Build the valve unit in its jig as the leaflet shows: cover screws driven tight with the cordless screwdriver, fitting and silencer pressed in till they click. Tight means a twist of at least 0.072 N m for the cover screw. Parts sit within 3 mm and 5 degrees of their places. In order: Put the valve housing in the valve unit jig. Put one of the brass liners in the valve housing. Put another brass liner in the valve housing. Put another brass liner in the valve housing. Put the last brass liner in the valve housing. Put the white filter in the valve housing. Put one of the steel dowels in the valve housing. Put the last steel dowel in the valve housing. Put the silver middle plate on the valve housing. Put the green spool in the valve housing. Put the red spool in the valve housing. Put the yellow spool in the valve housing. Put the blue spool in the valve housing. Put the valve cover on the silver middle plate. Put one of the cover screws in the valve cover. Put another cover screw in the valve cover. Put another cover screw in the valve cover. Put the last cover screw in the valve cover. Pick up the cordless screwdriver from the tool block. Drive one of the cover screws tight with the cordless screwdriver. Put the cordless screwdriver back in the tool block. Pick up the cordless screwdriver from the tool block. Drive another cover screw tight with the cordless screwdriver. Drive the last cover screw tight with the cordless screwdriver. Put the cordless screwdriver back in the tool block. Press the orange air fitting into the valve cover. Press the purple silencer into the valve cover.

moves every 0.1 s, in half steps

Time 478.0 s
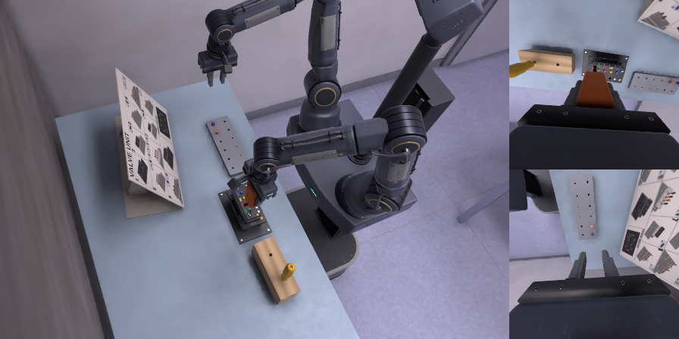C559 R499763481500600500409500459029e569683510 L533773387498600500453499589042e604681387

hold
hold
L504506498
L504502498
hold
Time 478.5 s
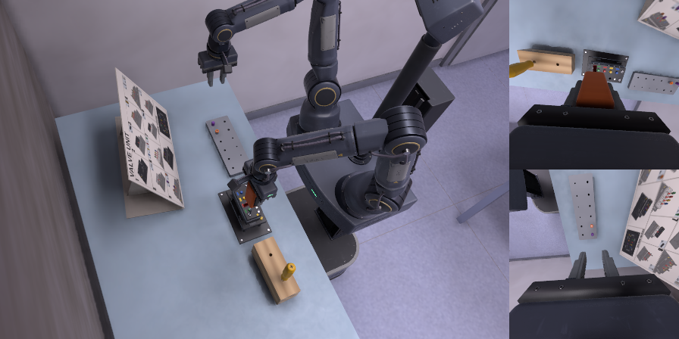C559 R499763481500600500409500459029e569683510 L533773387499600501454499589042e604681387

L504504501
hold
L503504500
hold
hold
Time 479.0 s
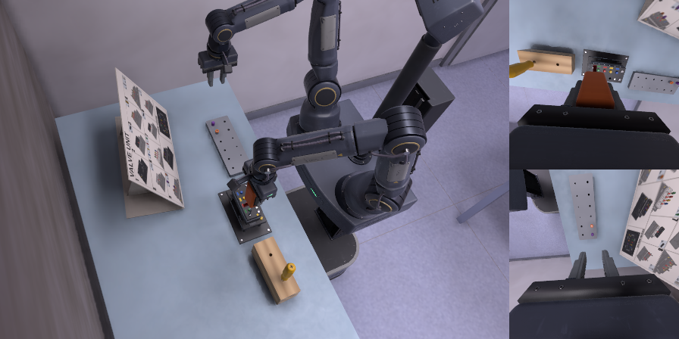C559 R500763481500600500409500459029e569683510 L533773387499600501454499589042e604681387

L504506501
hold
hold
L504504498
hold
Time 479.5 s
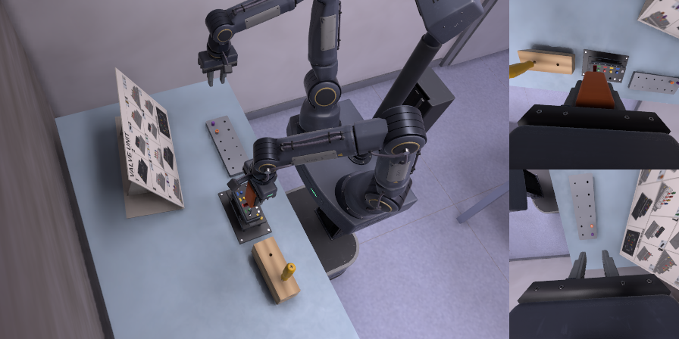C559 R500763481500600500409500459029e569683510 L533773387499600501454499589042e604681387

L503504500
L504502501
L504504501
hold
L504506498
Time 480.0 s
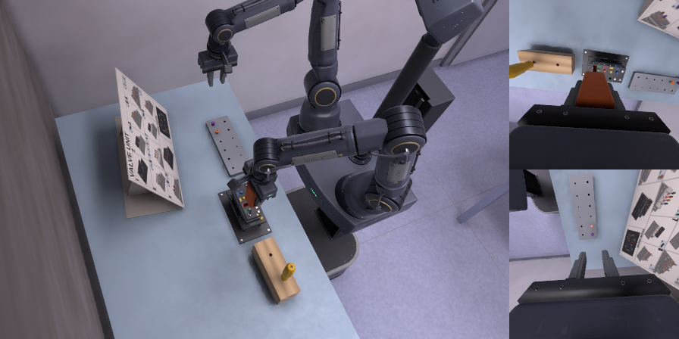C559 R500763481500600500409500459029e569683510 L533773387499600500454499589042e604681387

hold
hold
L506504500
hold
L506504503
